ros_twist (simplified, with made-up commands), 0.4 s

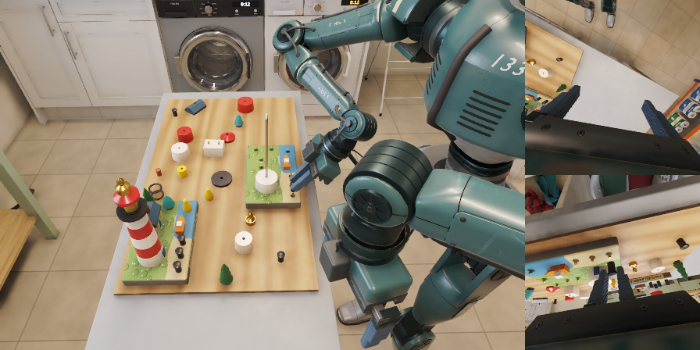R 347 -142 939, 58 -13 -80, 22 98 0, 17. L 420 240 1149, 0 0 -100, 0 100 0, 110. Base. Camera 582 422 1595, -18 -67 -72, -96 27 -1

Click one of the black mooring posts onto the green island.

right_twist: {linear: {x: -0.001, y: 0.000, z: -0.045}, angular: {x: 0.00, y: 0.00, z: 0.00}}
right_gripper: {position: 0.000}
left_twist: {linear: {x: 0.000, y: 0.000, z: 0.000}, angular: {x: 0.00, y: 0.00, z: 0.00}}
left_gripper: {position: 0.110}
cmd_vel: {linear: {x: 0.000, y: 0.000}, angular: {z: 0.000}}
